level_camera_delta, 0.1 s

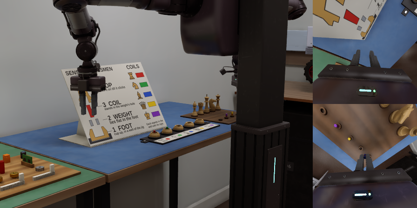R 391 369 2089, 0 100 0, -22 0 98, 7. L -231 302 1520, 0 100 0, 96 0 -29, 28. Base. Camera 429, 0 18 98, 100 0 0

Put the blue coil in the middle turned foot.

R465494462500500500493 L500500500500500500500 B500500500
